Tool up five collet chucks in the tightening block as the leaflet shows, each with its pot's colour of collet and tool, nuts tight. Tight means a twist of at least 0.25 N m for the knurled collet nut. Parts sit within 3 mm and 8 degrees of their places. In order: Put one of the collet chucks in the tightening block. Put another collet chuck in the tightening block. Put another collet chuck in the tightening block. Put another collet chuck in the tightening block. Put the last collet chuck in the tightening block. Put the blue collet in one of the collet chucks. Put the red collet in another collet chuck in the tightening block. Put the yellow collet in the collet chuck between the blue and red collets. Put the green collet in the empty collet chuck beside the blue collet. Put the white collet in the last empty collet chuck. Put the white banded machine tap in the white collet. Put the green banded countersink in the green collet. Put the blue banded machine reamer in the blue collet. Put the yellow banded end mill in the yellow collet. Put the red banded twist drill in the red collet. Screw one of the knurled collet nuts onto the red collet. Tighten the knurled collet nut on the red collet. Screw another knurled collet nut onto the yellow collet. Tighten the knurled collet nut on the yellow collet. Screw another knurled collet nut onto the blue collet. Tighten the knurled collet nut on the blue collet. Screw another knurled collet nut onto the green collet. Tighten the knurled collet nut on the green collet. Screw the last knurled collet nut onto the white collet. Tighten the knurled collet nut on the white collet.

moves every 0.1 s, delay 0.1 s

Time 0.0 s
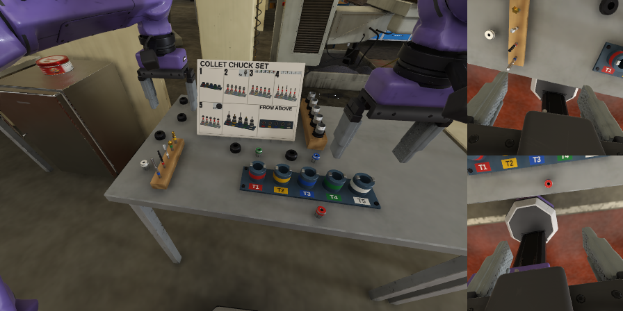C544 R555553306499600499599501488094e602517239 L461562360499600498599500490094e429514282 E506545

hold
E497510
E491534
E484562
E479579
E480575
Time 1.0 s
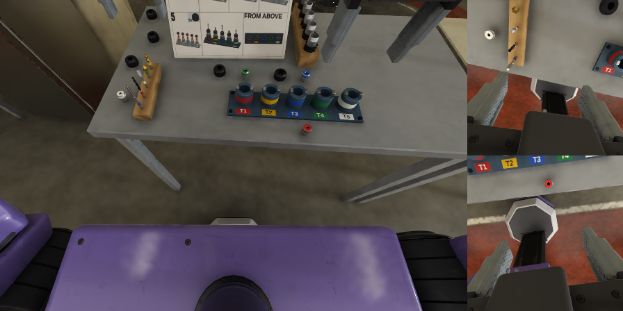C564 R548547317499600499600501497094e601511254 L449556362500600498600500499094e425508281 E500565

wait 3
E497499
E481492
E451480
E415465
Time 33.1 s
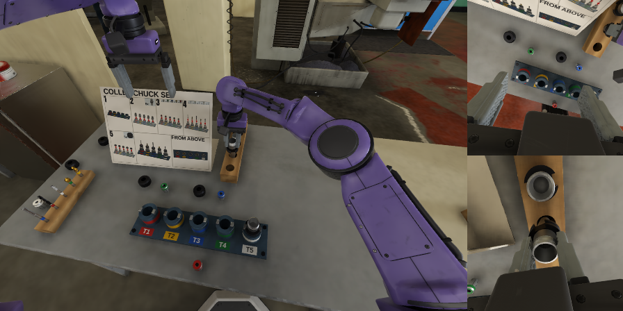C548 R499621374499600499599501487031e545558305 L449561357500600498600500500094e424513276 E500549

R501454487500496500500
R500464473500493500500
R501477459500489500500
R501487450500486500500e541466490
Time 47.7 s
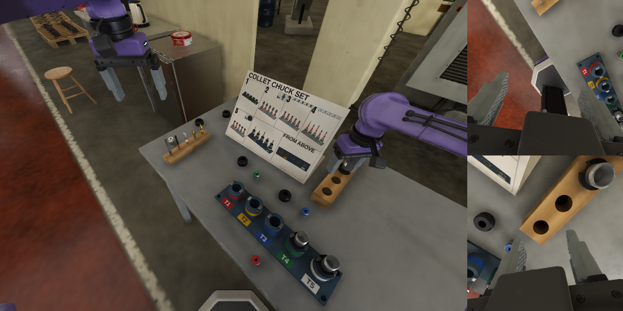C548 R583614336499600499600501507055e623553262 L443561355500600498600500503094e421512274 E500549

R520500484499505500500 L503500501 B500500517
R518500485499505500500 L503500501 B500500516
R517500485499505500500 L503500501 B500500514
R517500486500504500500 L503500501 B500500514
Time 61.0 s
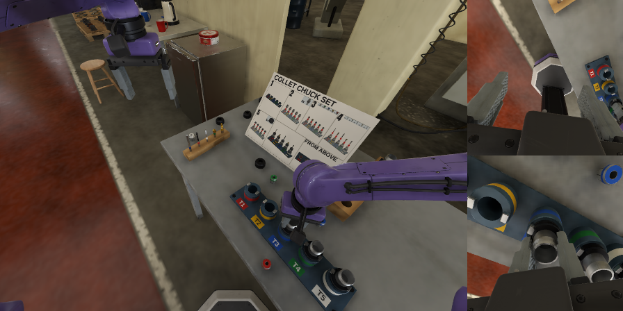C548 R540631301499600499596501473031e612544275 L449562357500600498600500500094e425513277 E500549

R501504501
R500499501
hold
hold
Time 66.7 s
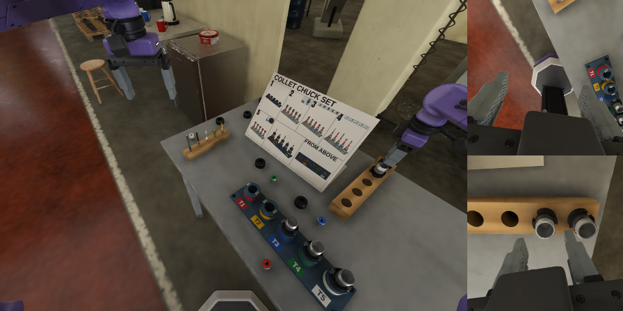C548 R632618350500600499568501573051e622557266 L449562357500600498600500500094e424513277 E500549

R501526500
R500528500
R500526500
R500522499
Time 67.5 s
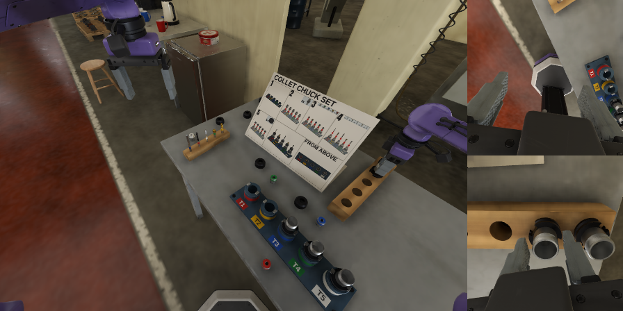C548 R632631350500600499568501573046e622561268 L449562357500600498600500500094e424513277 E500549

hold
hold
R499499499500500500460
R499499499500500500460
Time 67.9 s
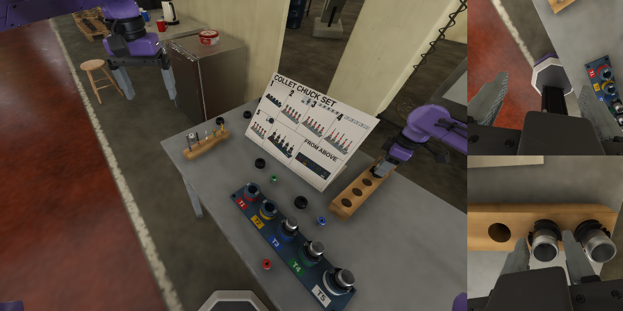C548 R632632350500600499568501573043e622561268 L449562357500600498600500500094e424513276 E500549

R500499499500500500469
hold
hold
hold
R500499500
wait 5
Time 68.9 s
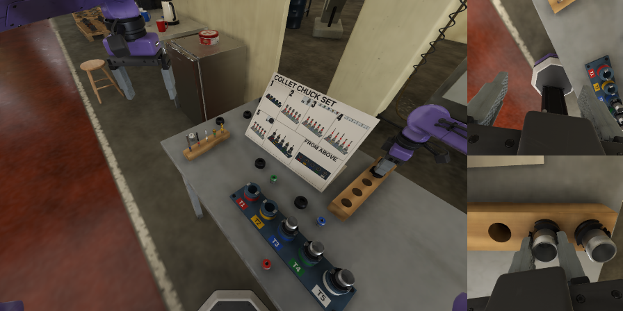C548 R632632350500600499568501573031e622561268 L449562357500600498600500500094e424513276 E500549

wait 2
R499495500
R499491499
R499483500
R500476499
R500469499
R500461499e501493496
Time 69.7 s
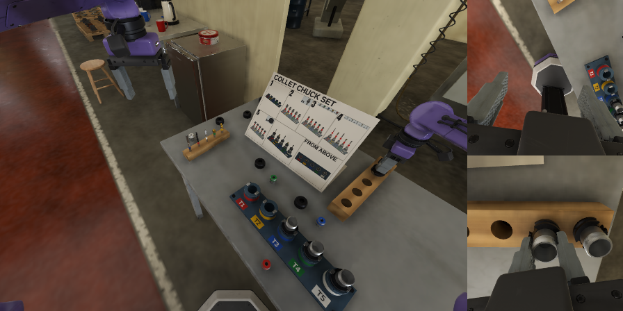C548 R632629350500600498568501573031e622560267 L449562357500600498600500500094e424513276 E500549

R499454499
R497449498500501500500
R488453491500504500500
R476461482500507500500
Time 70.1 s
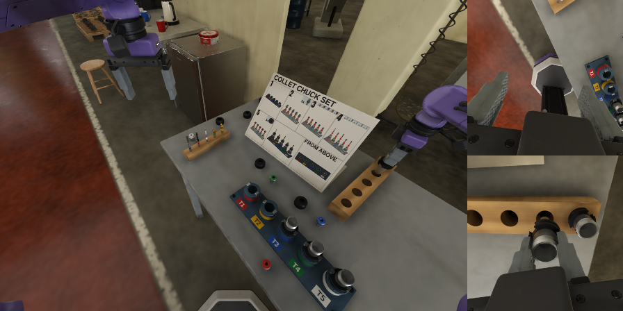C548 R632617350500600499568501573031e622557266 L449562357500600498600500500094e424513276 E500549

R466474471500510500500
R459485464500512500500
R456493462500514500500
R454497462500514501500
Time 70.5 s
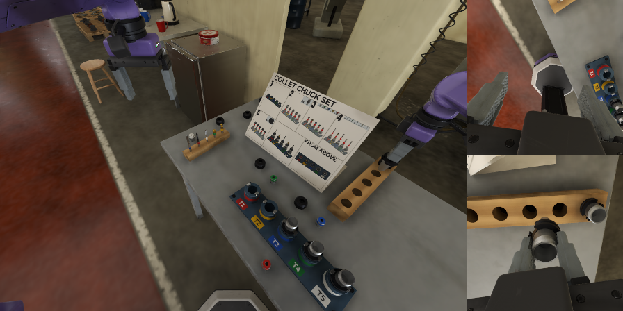C548 R624607343501600499575500567031e625556258 L449562357500600498600500500094e424513276 E500549

R453499462500515501500
R452499462499515501500
R452499462499515501500
R452499463499515500500
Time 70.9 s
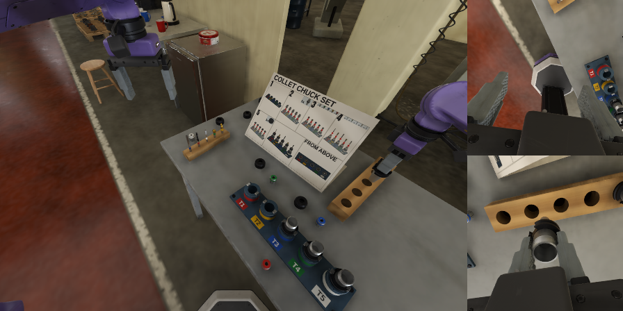C548 R610607332500600499584500554031e628560249 L449562357500600498600500500094e424513276 E500549

R450500467500515500500
R448500471500515500500
R445500477500516501500e498494505
R442500481499516501500
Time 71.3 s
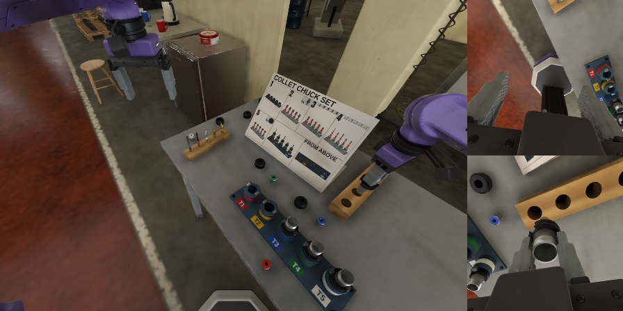C548 R597607323500600499591500542031e629563246 L449562357500600498600500500094e424513277 E500549

R440500487500516501500
R440500491500516500500
R440499495500516500500
R440498496500516501500
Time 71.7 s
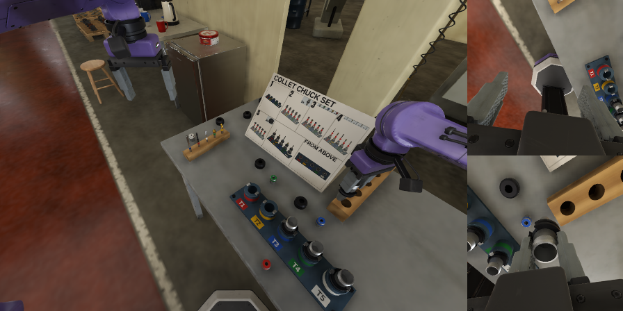C548 R577607317500600499597500524031e627556250 L449562357500600498600500500094e424513276 E500549

R440499497500516501500
R439499498500516501500e468463533
R439500499500516501500e464465535
R439500500500516501500e460468535
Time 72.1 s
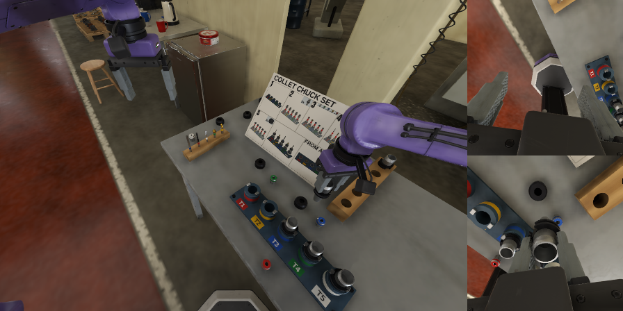C548 R559607317500600499600500507031e620543260 L449562357500600498600500500094e424513276 E500549

R442499500500515501500e460471532
R446499499500514500500
R452499498500513501500
R457502498500512501500
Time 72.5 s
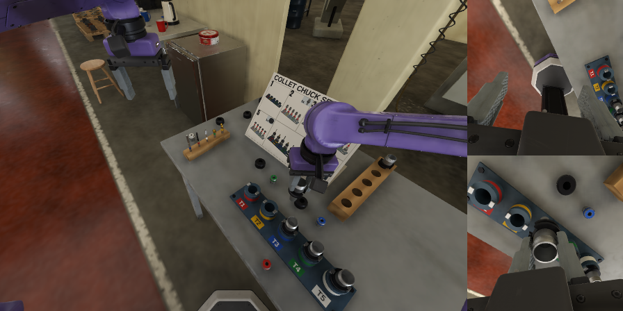C548 R542607317500600499600500491031e608534271 L449562357500600498600500500094e424513276 E500549

R465506499500510501500
R472511499500508500500
R482515500e484501514
R490516500
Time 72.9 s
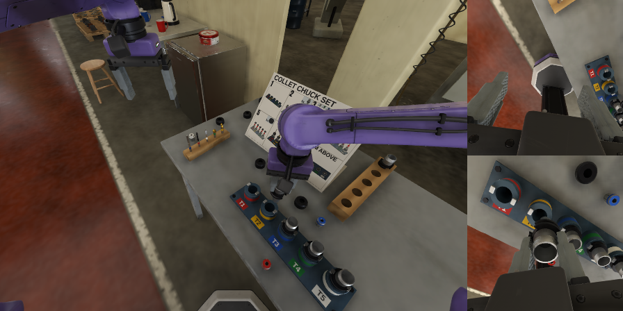C548 R530609317499600499598500480031e598528277 L449562357500600498600500500094e425513276 E500549

R496514500
R499510500
hold
hold
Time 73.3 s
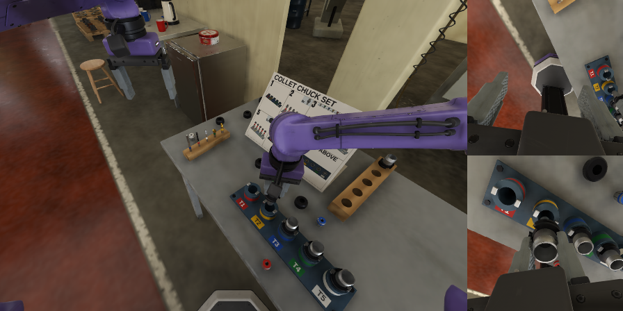C548 R527613318499600499597500478031e595530280 L449562357500600498600500500094e424513276 E500549

hold
R499499499
hold
hold
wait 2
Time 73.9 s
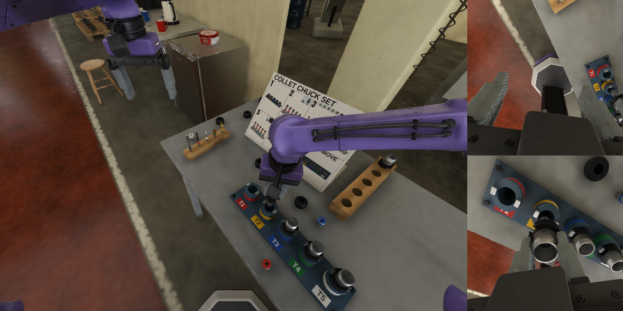C548 R527614317499600499597500478031e595530280 L449562357500600498600500500094e424513276 E500549

hold
R500499499
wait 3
R501503499
R501508499
R502517498500500501500
R501522498
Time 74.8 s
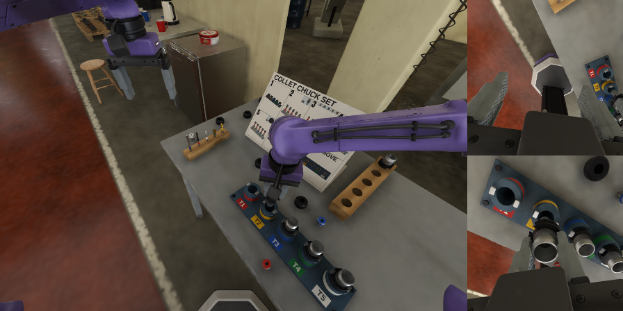C548 R527615317499600499597500478031e595530281 L449562357500600498600500500094e425513276 E500549

R502525499
R501524499e498510510
R501520500e499510509
R500515500
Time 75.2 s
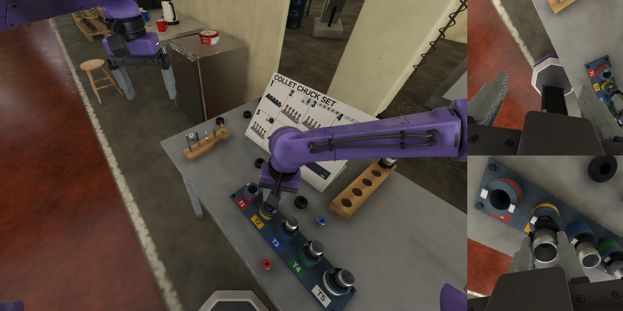C548 R528623317498600499597501478031e595532283 L449562357500600498600500500094e424513276 E500549

R500509500
R500504500501500500500
hold
R500499499
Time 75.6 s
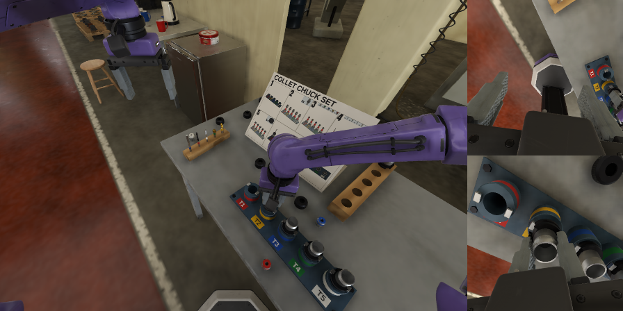C548 R528627317498600499597501478031e595535285 L449562357500600498600500500094e424513276 E500549

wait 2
R500499500
R500500500
R500502500
R500503500
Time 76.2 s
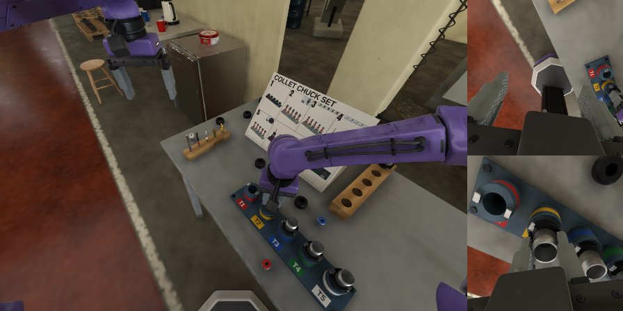C548 R528628317498600500597501478031e595535285 L449562357500600498600500500094e424513276 E500549

R500503500
R500503500
R500503500
R500504500
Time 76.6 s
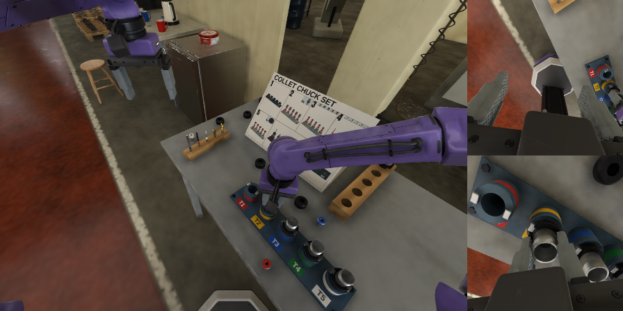C548 R528629317498600499597501478031e594535286 L449562357500600498600500500094e425513277 E500549

R501504500
R501504500
R500504500
R500504501
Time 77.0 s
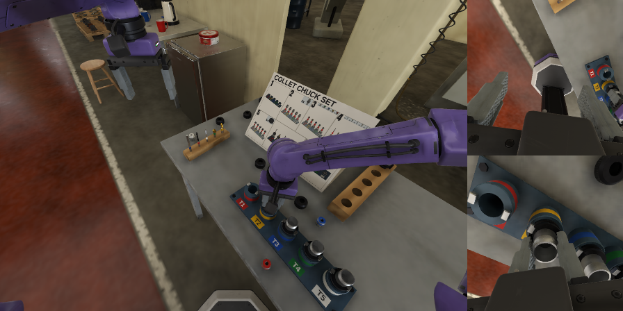C548 R528630317498600499597502478031e594536286 L449562357500600498600500500094e425513277 E500549

R500505501
R500499500
hold
hold
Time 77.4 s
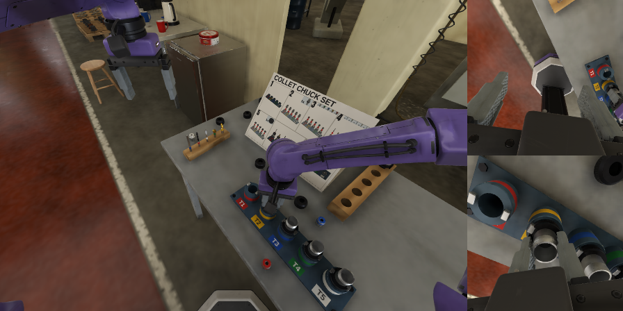C548 R528631317499600499597501478031e594535287 L449562357500600498600500500094e425513277 E500549

hold
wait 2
R500500501500500500520
hold
hold
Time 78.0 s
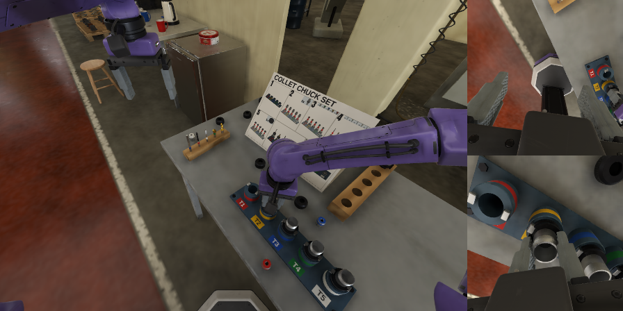C548 R528630317499600499597501478031e594535286 L449562357500600498600500500094e424513276 E500549

hold
hold
hold
R500498499
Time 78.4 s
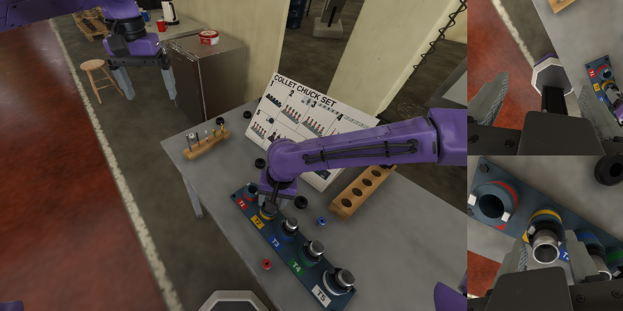C548 R528631317499600499597501478051e594535286 L449562357500600498600500500094e424513276 E500549

R500493499
R500486499
R500477499
R502469499e507490487
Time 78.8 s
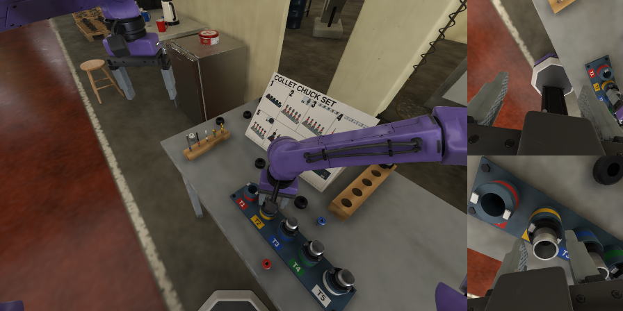C548 R528629317499600500597501478051e594534285 L449562357500600498600500500094e424513277 E500549

R509461500500499499500e513490481
R519460500499497499500
R535467500499495499500
R549478500499493500500
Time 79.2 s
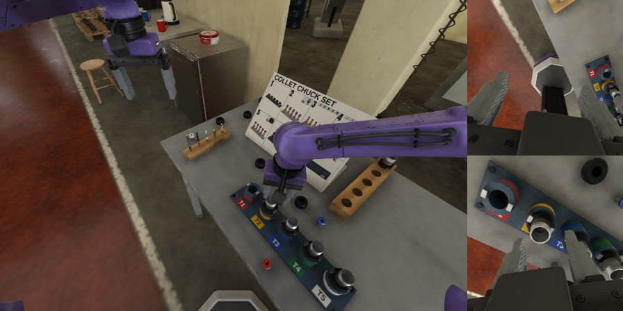C548 R531617317499600500598501479051e598531280 L449562357500600498600500500094e425513277 E500549

R558488499499491500500e548520464
R562494499500490500500e548527463
R563497498500490499500e546532462
R562499498500490499500e541534461
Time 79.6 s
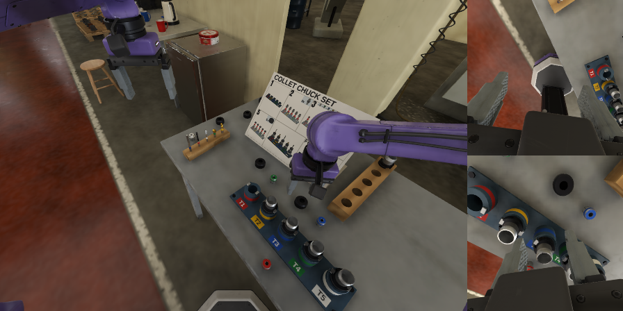C548 R548612317498600499599502488051e610535269 L449562357500600498600500500094e424513277 E500549

R561499498500490499500e537537462
R561500499500490499500e533541462
R562500499499490499500e528544463
R563500501500490499500e524549465
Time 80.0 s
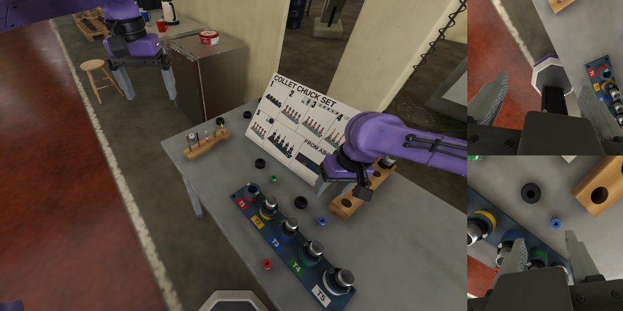C548 R567612316498600500600502499051e623547257 L449562357500600498600500500094e424513277 E500549

R564499505500490500500e519552469
R564498509501489500505
R563498515502489501500
R561498520503488501500
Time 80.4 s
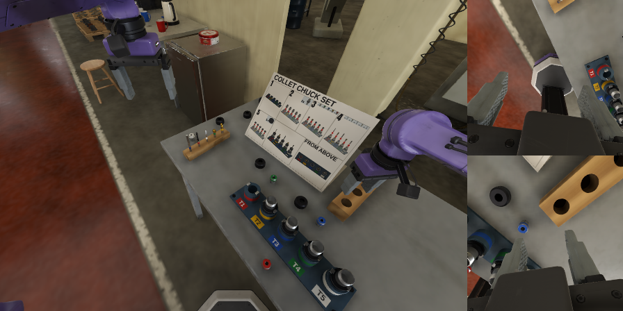C548 R586611317497600500599503510057e630563246 L449562357500600498600500500094e424513277 E500549

R558498526504488502500
R556497530505487502500
R553497534506487502500
R551497538506487502500
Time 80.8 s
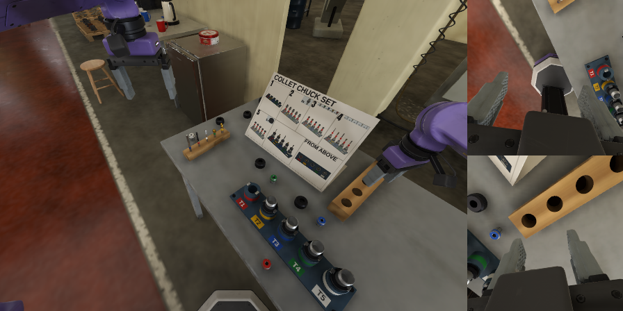C548 R604610325494600504597505523056e631569243 L449562357500600498600500500094e424513277 E500549

R549497541507487503500
R548497543507487503504
R547498543508487503500
R547498542509487502500
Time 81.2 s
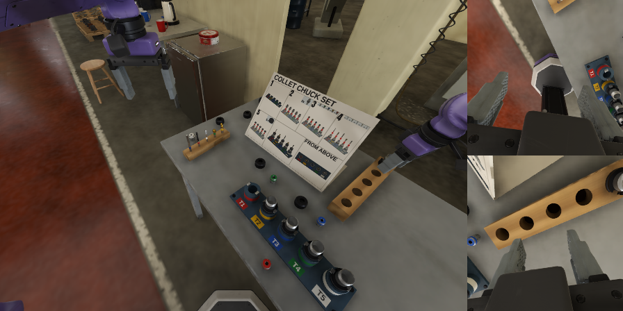C548 R617609335490599508593507535056e630563247 L449562357500600498600500500094e424513276 E500549

R546498541509488502500
R544497540509488502503
R540498536508490502500
R535498532507491501500
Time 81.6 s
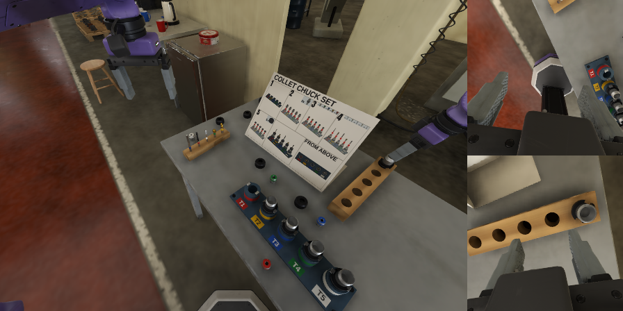C548 R632609347485598514588506548060e626557256 L449562357500600498600500500094e424513276 E500549

R529499527506492500500
R523499522506494500500
R517499517504495500500
R512500512503497500500
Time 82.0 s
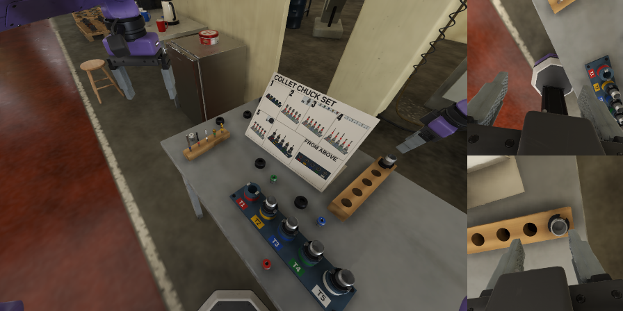C548 R642608357481596520582504557059e622556266 L449562357500600498600500500094e424513276 E500549

R507500507
hold
hold
hold
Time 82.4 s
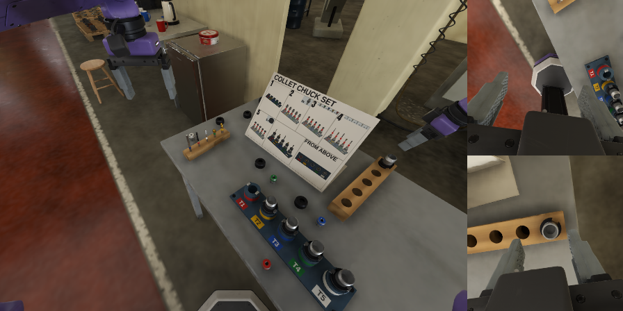C548 R645608359481596521581503558059e620556270 L449562357500600498600500500094e424513276 E500549

hold
R500502501499501499500
R501504501497503498503
R501509501494506497500
R501512500492508496493
R500516501490511494500
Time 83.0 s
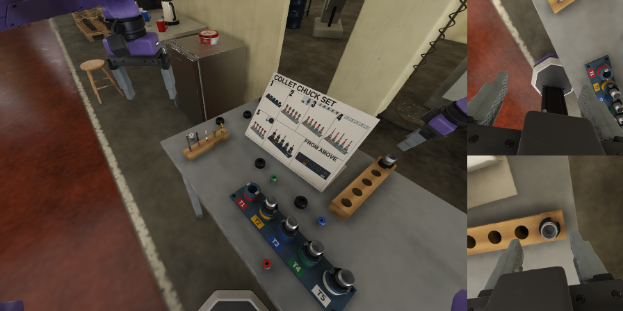C548 R645609359483597519582503556062e619556271 L449562357500600498600500500094e424513277 E500549

R500518501489512493496
R501519501489513492500
R502517501489512492500
R501515501491510493500
